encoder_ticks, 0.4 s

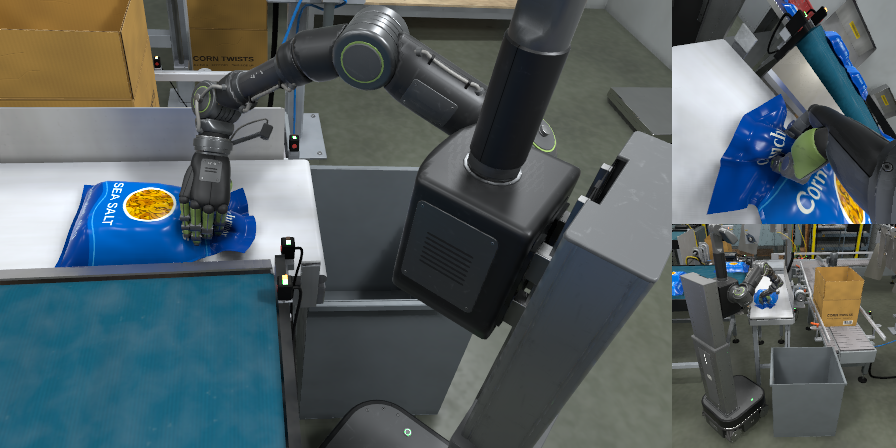R joints 122 -17 7 69 -136 70 42, 459 75 860, 7 10 -99, -65 76 3, 20, tips 14 27 112, 23 58 112, 6 67 115, -10 86 112, -27 86 96. Torso joints 736. Camera -96 546 1570, 39 -61 -69, -79 -61 8
3434,1860,2124,2835,498,2848,2524,20,14,27,112,23,58,112,6,67,115,-10,86,112,-27,86,96,736

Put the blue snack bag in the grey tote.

3417,1858,2120,2824,494,2849,2527,0,20,57,101,23,42,105,6,49,110,-11,87,111,-28,83,97,735
